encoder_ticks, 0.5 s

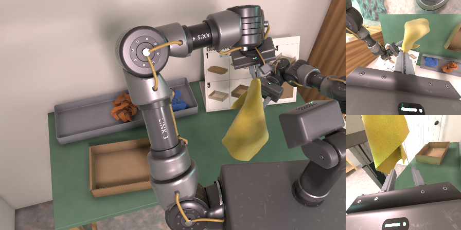R joints 82 10 -117 44 -4 99 -122, 547 -38 206, -72 68 -16, 69 73 0, 40. L joints 146 17 -104 105 -55 42 -166, 439 28 497, 15 -29 -95, 2 96 -29, 3. Torso joints 803. Base. Camera -242 295 1203, 61 -2 -79, -6 -100 -2
2978,2166,716,2547,2003,3175,661,40,3709,2238,860,3247,1421,2524,163,3,803,0,0,2048

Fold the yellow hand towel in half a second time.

2936,2241,801,2725,1984,3011,674,34,3710,2238,860,3247,1421,2525,161,2,803,0,0,2048
